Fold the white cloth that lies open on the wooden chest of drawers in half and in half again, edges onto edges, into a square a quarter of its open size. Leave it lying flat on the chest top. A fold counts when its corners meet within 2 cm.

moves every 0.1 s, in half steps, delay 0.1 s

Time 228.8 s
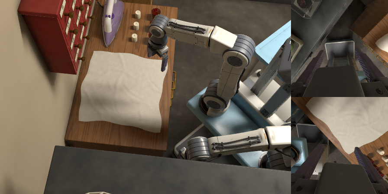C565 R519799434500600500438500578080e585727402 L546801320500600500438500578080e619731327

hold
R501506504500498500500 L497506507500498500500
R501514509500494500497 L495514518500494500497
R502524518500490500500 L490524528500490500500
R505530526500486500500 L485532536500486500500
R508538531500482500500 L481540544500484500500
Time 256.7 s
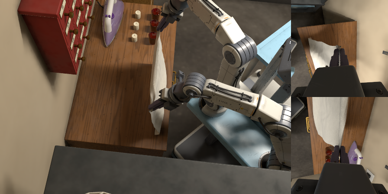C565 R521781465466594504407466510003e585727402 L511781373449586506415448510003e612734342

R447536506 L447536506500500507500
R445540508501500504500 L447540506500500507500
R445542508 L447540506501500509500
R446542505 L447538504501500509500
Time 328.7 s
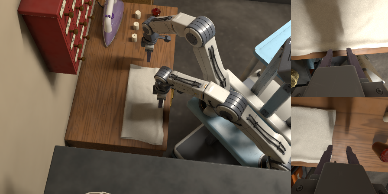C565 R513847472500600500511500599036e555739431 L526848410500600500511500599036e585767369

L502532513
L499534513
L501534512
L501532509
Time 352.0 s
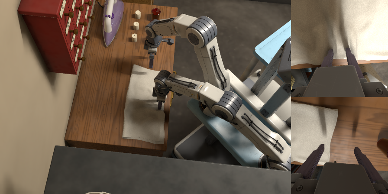C565 R517849470500600500511500599079e557738430 L526861413500600500511500599032e583774373

L500502500
L500504500
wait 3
R499498498 L500498500
R497496499500500500497 L499492498
R495496496500500500507 L499484498
R493494493500500500496 L501478497501500502500
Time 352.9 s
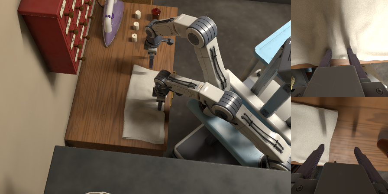C565 R516849469500600500511500599076e557738430 L526861413500600500511500599040e583774373

R491496487 L499474496
R489496483500500500496 L500474493
R486496478 L501476490499500503500
R482496473500500500496 L501478487501500504503
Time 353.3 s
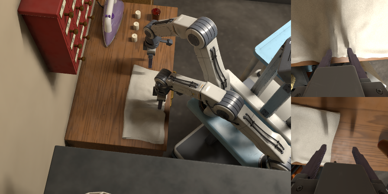C565 R515848468500600500511500599068e557737429 L526857412499600500511500599040e584771372

R478496464 L502480477503500505500
R475498454500500500495 L500482464505500504494
R467496440 L497484449508500504500
R463496426501500502495 L497486437511500505492
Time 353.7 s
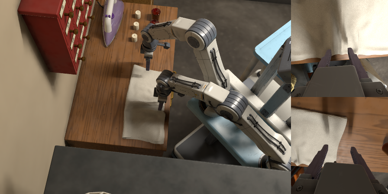C565 R512847462500600500511500599059e556737426 L526853409497600502511499599043e586765369

R459496412 L496488426512500507500
R458498401498500501495 L496488418512500507500
R455498396 L498490420509500506500
R454496394498500501494 L497490423506500506500
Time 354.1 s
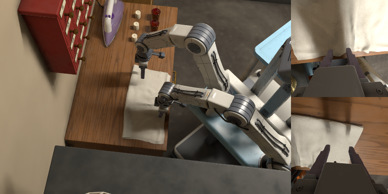C565 R505847448500600501511499599049e554736420 L526851397493599508511492599035e588756360

R455496388 L499494429
R458496382500500500493 L499498429499500503500
R460502375 L498502432497500502503
R463506371498500501495 L496504436497500502497
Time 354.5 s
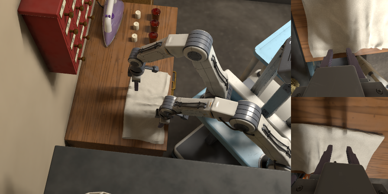C565 R497846429500600501511499599036e552735412 L525850384490599511512490599035e590751352

R467512371 L496506440495500503500
R470514376 L497508445494500502500
R473514386 L497508459494500502500
R476512398 L497508473
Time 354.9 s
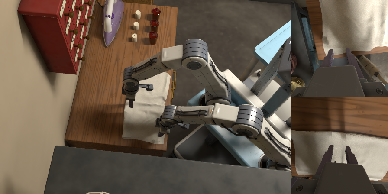C565 R491848406499600501511499599031e548737404 L525851373489599509512493599032e591749348

R479510411 L497508485496500501500
R484508422499500498503 L499508491496500501500
R488510431 L498508494496498501500
R491510439500500500496 L501508497494498499500
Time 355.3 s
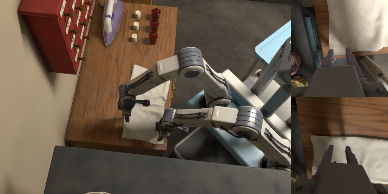C565 R487850390499600500511500599034e544739397 L524852370489599506512495599032e590749347

R494510447 L501506497
R494510454 L499506498494500499500
R496510462
R495508467 L500506500
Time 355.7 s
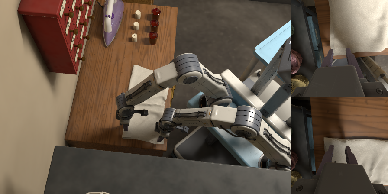C565 R486851380500600501511499599030e542741392 L524853369489599503511498599032e590750348

R497506473 L500504500497500499500
R498506479 L500504500
R499504488
hold
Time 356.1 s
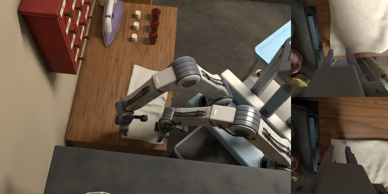C565 R486853375500600501511499599030e540742390 L524854369489599502511500599032e589751348

hold
hold
R500508500 L500506500
R499514498 L499512498502500499500
R500522500 L501520497503500498500
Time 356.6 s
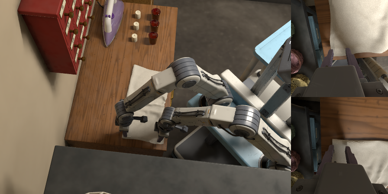C565 R485853375499600500511500599030e540742389 L524854369489599501511500599032e589751348

R500526500 L501524497504500499500
R503526501 L502524499504500499500
R502522499 L500520500
R500514500 L500512500503500501500
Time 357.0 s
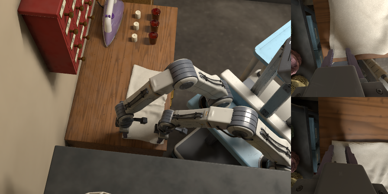C565 R486857375500600501511500599030e538744389 L524858369490599503511498599032e587752348

hold
hold
hold
L500500500
R502502499 L500502500
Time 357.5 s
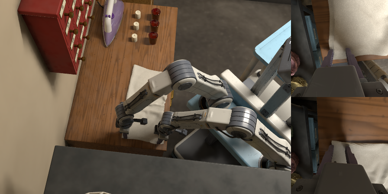C565 R486859375500600500511500599030e537745388 L524860369490599505511496599032e587753348

R502506499 L500506500
R500508500 L500508500
R500508500 L500510500
R500508500 L500508500
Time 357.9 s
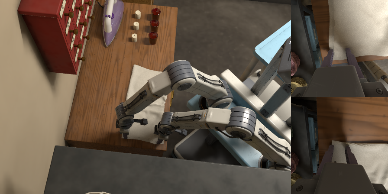C565 R486860375500600501511500599030e537745388 L524861369490599505511496599032e586753348

R500508500 L500510500
R500508500
R500508500500500500493 L500508500500502500493
hold
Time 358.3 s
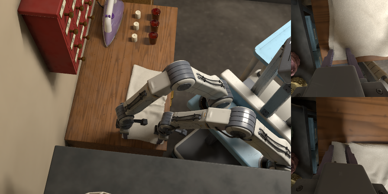C565 R486861374499600500511500599030e536745388 L524861369489599504511497599032e586753348

L499508503
R501508502499500498503 L499506503502500499503
R501506502499500498497 L501506502502500499497
R501506502 L501508502
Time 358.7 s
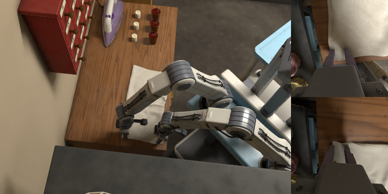C565 R485861375499600500511500599026e536745388 L524861369490599504511497599028e586753348

R501506502
L501506502
R501506502502500499496 L501506502500500500496
hold
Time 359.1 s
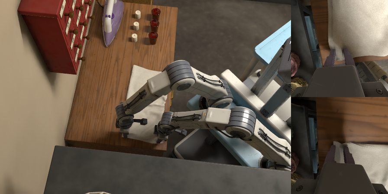C565 R485861375499600500511500599018e536745388 L524861369490599505512497599019e586753348

R502506503500500500496 L501508502500500500495
L502508503
R502506503500500500496 L502508503501500497497
R502506503
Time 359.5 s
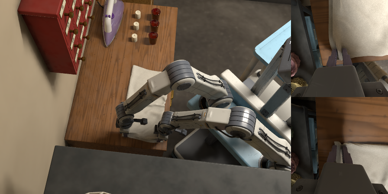C565 R486861375499600499511501599011e536745389 L524861369489599504512497599011e586753348

R502506503502500499497 L501506502502500499496
hold
R502506503502500499497 L501508502500500500497
L502508503
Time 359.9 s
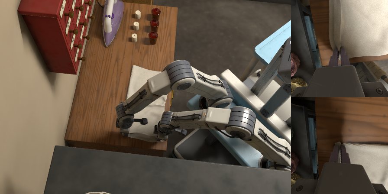C565 R486861375499600500511500599002e536745389 L524861369490599505511496599003e586753348

hold
R501506504
L502508503
R501508504500500500490
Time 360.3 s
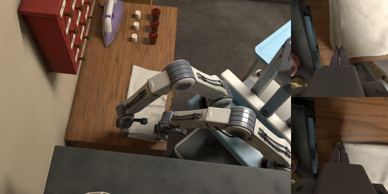C565 R486861375499600500511500599002e536745389 L524861370489599505511497599003e586754349

R501506502
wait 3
R501500502 L501500502
R501494504 L501494502501500502500
R499486506499500498500 L502484503
